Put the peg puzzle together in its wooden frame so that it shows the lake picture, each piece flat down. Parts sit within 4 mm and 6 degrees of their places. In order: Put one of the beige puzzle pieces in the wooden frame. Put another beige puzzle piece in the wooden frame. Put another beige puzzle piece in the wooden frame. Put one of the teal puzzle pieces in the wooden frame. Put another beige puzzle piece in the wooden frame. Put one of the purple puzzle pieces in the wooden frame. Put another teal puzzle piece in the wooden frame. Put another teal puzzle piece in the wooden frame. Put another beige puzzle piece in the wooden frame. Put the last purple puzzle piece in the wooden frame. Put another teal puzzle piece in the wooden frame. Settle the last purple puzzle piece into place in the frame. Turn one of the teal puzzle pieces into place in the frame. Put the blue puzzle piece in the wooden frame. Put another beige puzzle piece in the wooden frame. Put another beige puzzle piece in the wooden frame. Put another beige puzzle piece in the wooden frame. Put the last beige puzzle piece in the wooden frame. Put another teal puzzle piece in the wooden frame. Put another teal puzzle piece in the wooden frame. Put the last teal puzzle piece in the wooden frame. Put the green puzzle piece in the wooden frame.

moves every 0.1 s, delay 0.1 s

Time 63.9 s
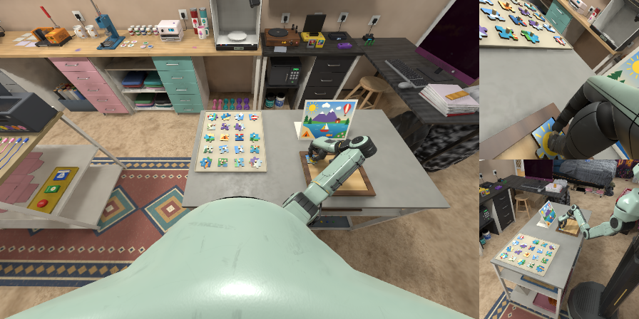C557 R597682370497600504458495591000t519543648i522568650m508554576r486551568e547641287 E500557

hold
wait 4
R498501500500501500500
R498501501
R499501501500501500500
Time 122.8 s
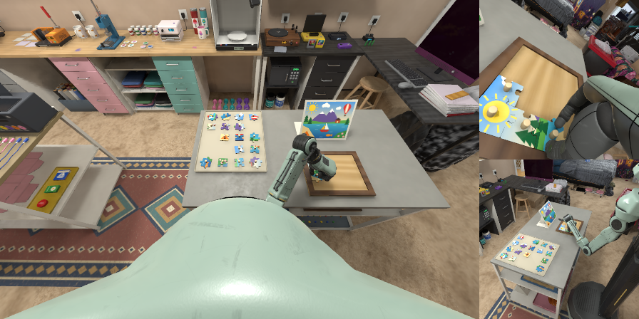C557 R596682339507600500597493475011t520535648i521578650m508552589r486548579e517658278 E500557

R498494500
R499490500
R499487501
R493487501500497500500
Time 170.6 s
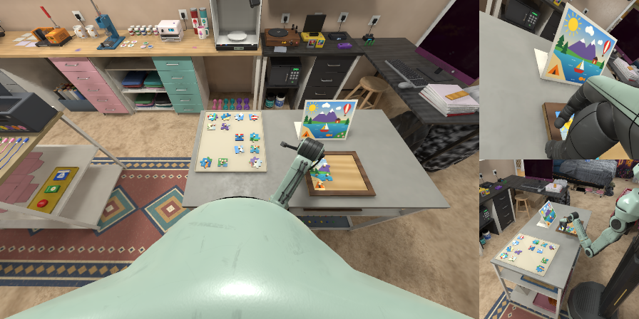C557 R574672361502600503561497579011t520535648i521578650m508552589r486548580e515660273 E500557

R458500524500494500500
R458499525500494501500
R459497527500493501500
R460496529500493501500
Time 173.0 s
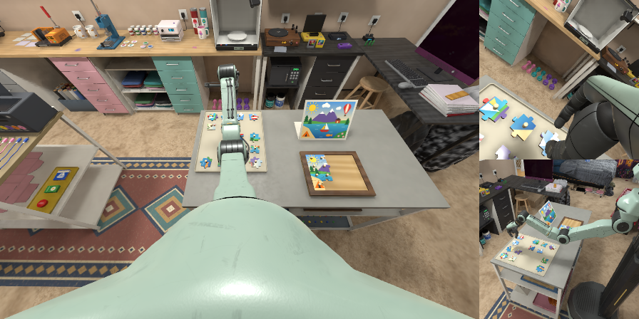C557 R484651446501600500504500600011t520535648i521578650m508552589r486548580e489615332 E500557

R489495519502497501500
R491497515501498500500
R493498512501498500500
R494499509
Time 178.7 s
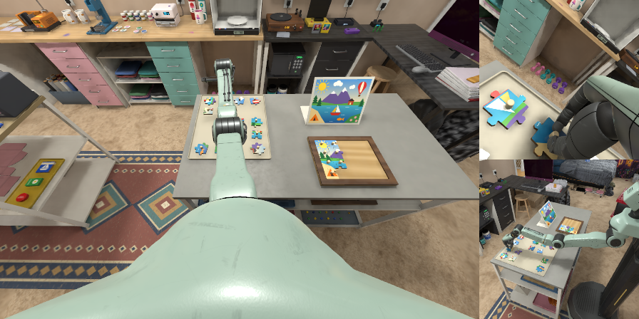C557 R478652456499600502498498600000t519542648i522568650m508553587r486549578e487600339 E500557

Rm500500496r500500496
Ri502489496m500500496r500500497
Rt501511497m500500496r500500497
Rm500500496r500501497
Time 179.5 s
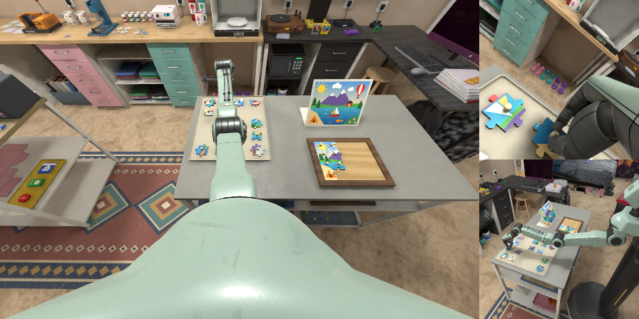C557 R478652456499600502498498600000t519543648i522568650m508553578r486550570e487600339 E500557

R499474501e506479501
R499477500e506480501
R499481500t502511497r500501499e506480500
R499481500e506480500
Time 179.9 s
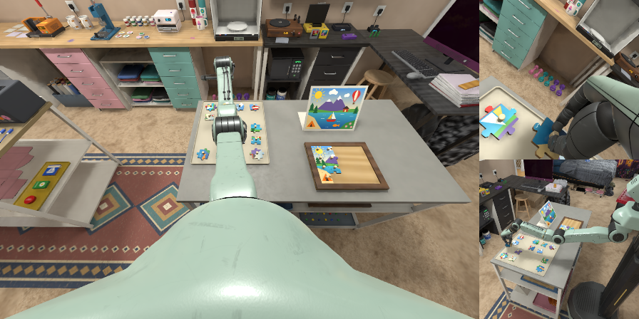C557 R478650456499600502498498600000t519543648i522568650m508554576r486551568e487600339 E500557

R499481500e506480500
R499480500e506479500
R499480501e506478501
R499480501e506479501
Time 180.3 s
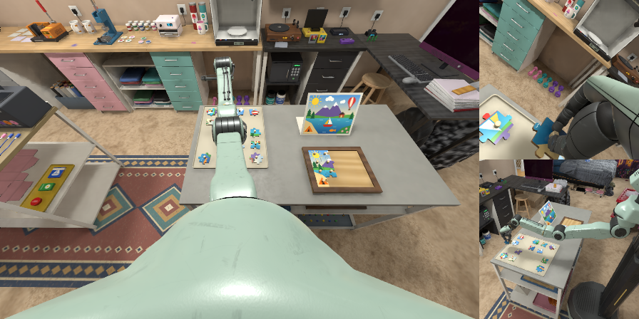C557 R478650456499600502498498600000t519543648i522568650m508554576r486551567e487600340 E500557

R499482500e506481500
R499486500e506482499
R499493500t503511497
R499499501
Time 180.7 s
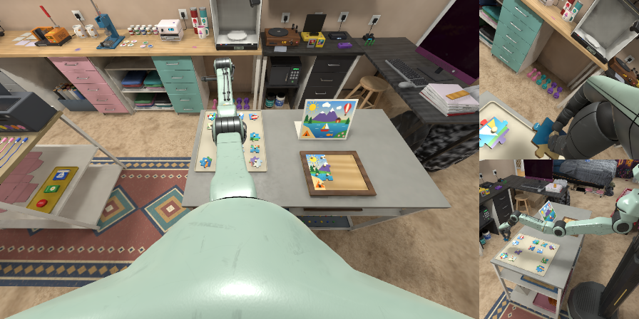C557 R478652456499600502498498600000t519543648i522568650m508554576r486551567e487600339 E500557

hold
hold
hold
R501501497500501500500
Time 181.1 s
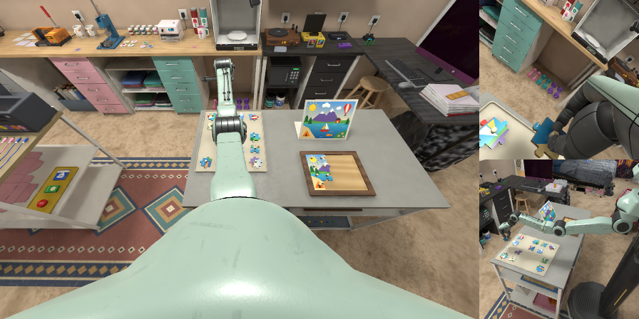C557 R478651456499600502498498600000t519543648i522568650m508554576r486551567e487600339 E500557

R503502494
R504504491500502500500
R506504488500503500500
R510506482499505500500
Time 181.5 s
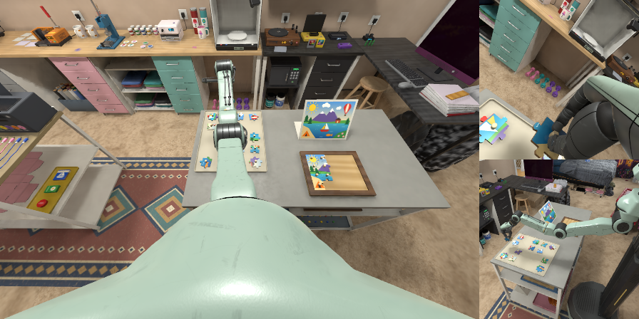C557 R480652452499600502502498600000t519543648i522568650m508554576r486551567e487608336 E500557

R513507477499506499500
R517508471499507499500
R521509467499508500500
R524510464499509500500
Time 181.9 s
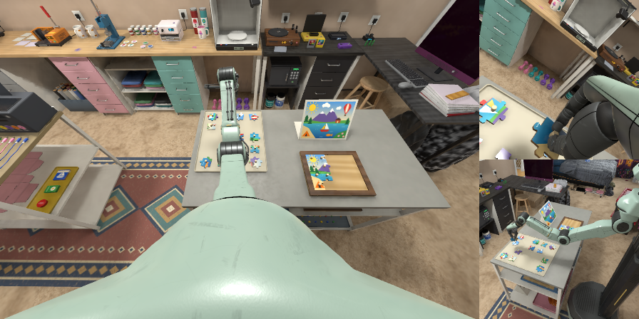C557 R488655440499600502512498599000t519543648i522568650m508554576r486551567e490624327 E500557

R526510462499510500500
R526510462499510500500
R527510463499510499500t503512497i501490497
R528510463498510499500
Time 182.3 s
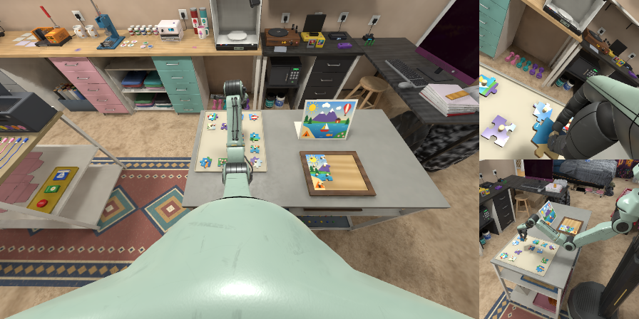C557 R500658423499600503527497596000t519543648i522568650m508554576r486551567e494638314 E500557

R528509463498510499500
R529508463499510500500
R530508464499510500500
R531509465498510499500
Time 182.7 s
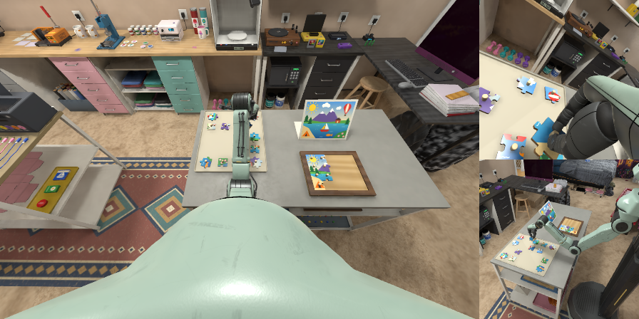C557 R514661406500600503541497591000t520544648i522569650m508554576r486551567e498648303 E500557

R531509466498510499500
R531509466499511500500
R531508466499511500500
R532507466499510499500
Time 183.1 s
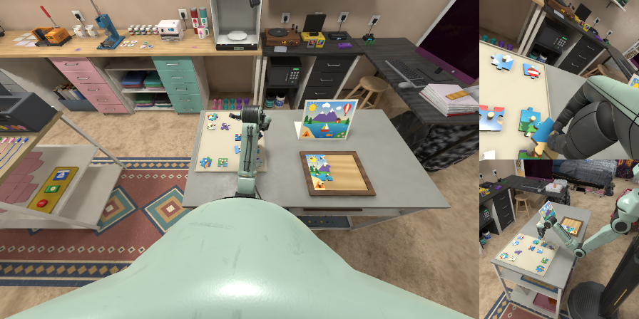C557 R528664390500600503555498583000t520544648i522569650m508554576r486551567e502654292 E500557

R533507467499510499500
R533508468499511500500
R534507468499511500500
R534507468499510499500
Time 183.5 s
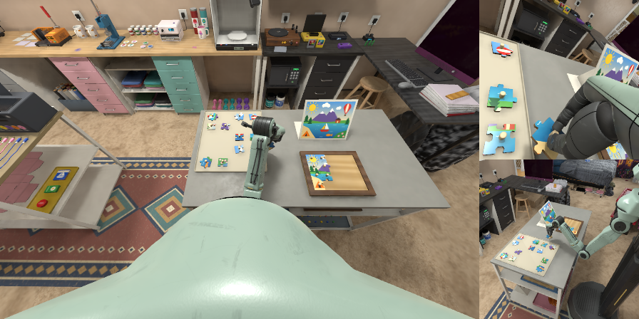C557 R543667375500600503568498574000t520544648i522569650m508554576r486551567e505658282 E500557

R534507469499510499500
R535506470499511499500
R536506470499511499500t501510497i502488496
R536505471499509500500
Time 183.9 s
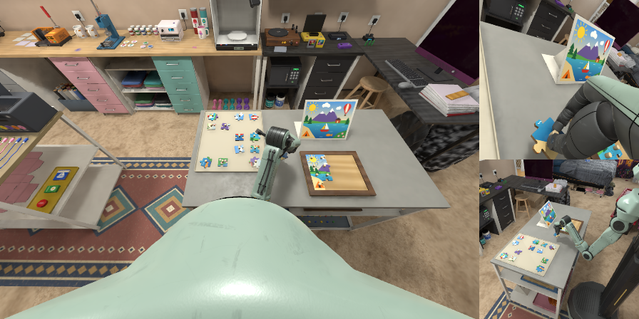C557 R559669361501600502579498562000t521544648i522569650m508554576r486551567e508661275 E500557

R537504472500508500500
R538503473500509499500
R538502474499508499500
R539501475499508499500
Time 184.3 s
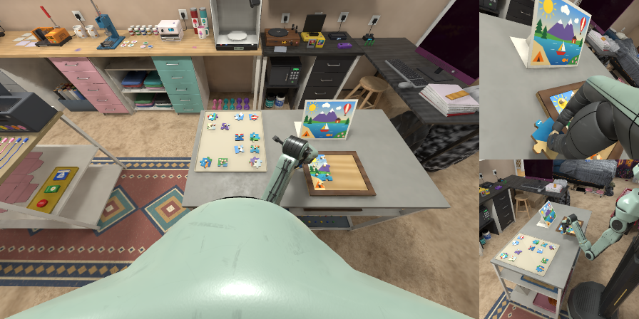C557 R576670348501600502586498552000t521544648i522569650m508554576r486551567e512661271 E500557

R539501475499508499500
R539502475500508499500
R539503475500508499500
R538503477499509499500
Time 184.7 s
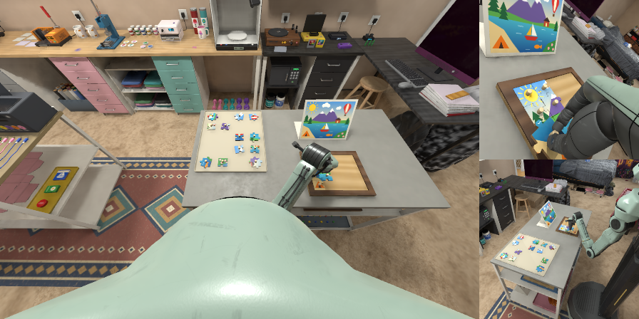C557 R594671337501600502591498541000t521544648i522569650m508554576r486551567e517661269 E500557

R536503479499510499500
R531504482500510499500
R525505485500509499500
R517505490500508499500
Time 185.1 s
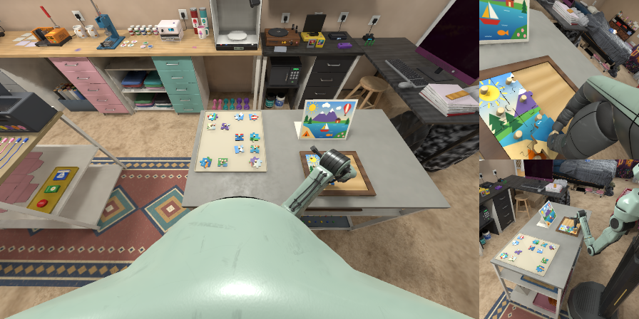C557 R608673328501600501596499527000t521544648i522569650m508554576r486551567e522660269 E500557

R509505495500507499500t500510496
R503507498499505499500
R500508500
R499509500
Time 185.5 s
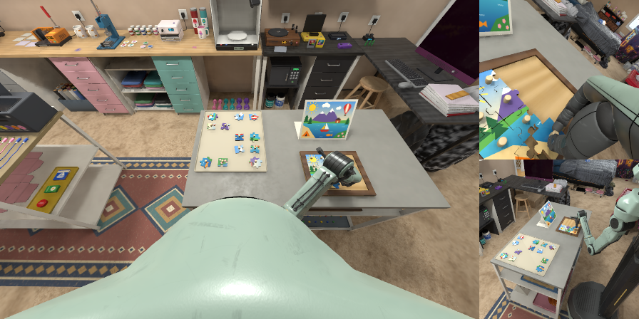C557 R611675327502600501598498520000t520544648i522569650m508554576r486551567e523660268 E500557

R499508500
R499506500
R498505500
R498504500
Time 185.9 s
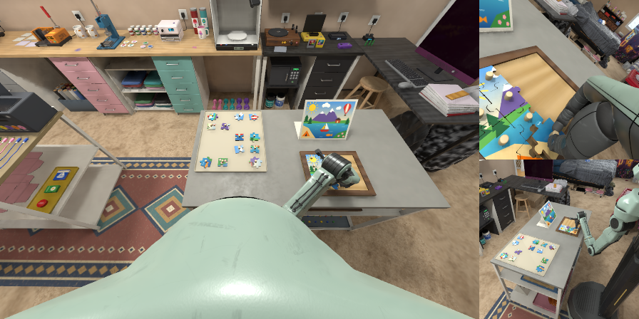C557 R611678326502600500598498520000t520544648i522569650m508554576r486551567e522660268 E500557

hold
hold
hold
R499501501501499499500
R498502501501499498500
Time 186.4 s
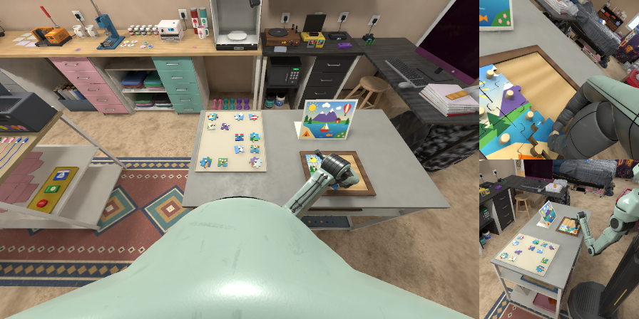C557 R611678327503600501598497521000t520544648i522569650m508554576r486551567e521660267 E500557

R498502500501499498500
R498502500501498497500
R498503500501497497500
R498503501501498498500
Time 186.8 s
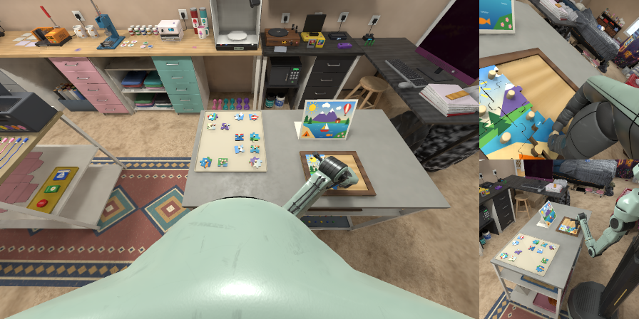C557 R611679327506600503597493524000t520544648i522569650m508554576r486551567e519661265 E500557

R499502501501499498500
R499502500501499498500
hold
R498501500500499499500
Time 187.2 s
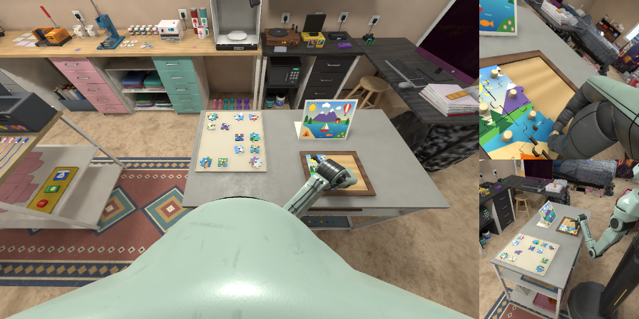C557 R611680327508600504596491525000t520544648i522569650m508554576r486551567e517662264 E500557

R498501501
hold
hold
R499500500
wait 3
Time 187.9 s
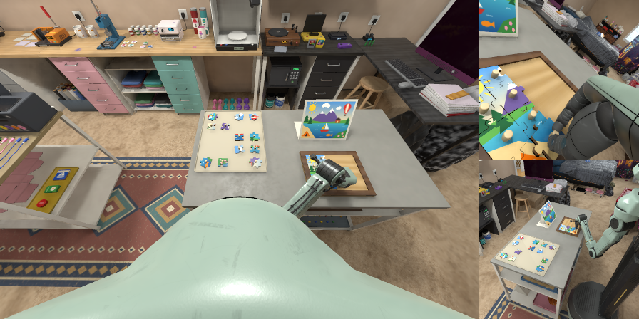C557 R611680327509600504596490525000t520544648i522569650m508554576r486551567e517662264 E500557

R499501500
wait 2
R499501500
hold
R499501499
hold
R498502500
hold
R499502501t500510497i502487495
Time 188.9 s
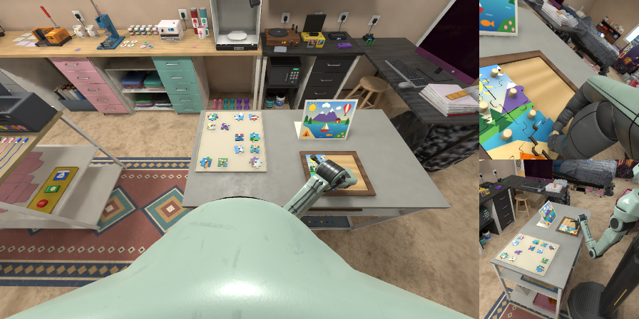C557 R611680327509600504596491525000t520544648i522569650m508554576r486551567e517662263 E500557

R499503501
hold
R499503500
R499503500
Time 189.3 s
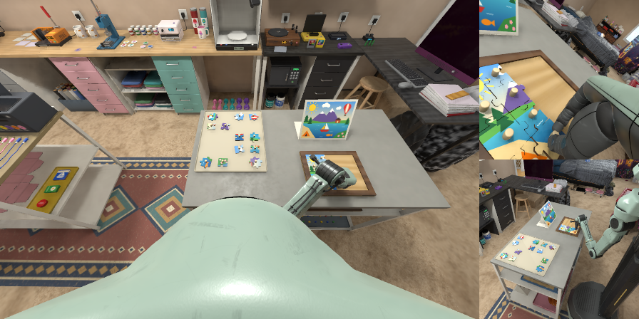C557 R611681327509600504596490525000t520543648i522568650m508554576r486551567e517662263 E500557

R499503500
R499500500
hold
R499501500
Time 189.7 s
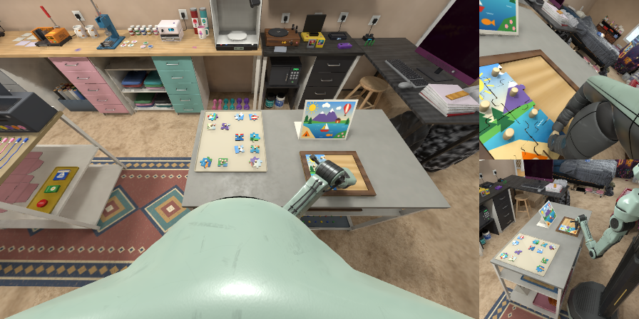C557 R611681327509600504596491525000t519543648i522568650m508554576r486551567e517662263 E500557

hold
hold
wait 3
R499501501500499500500
hold
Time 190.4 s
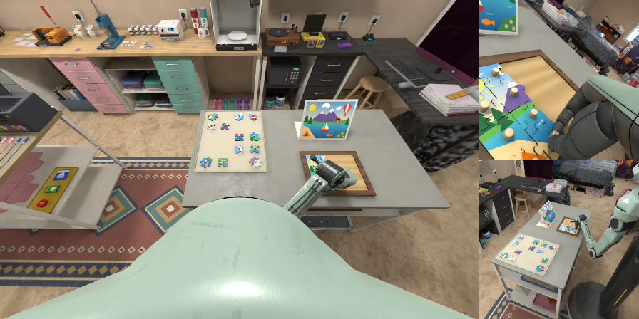C557 R611681327509600504596491526000t519543648i522568650m508554576r486551567e517662263 E500557

hold
hold
hold
R499501501
R499502501
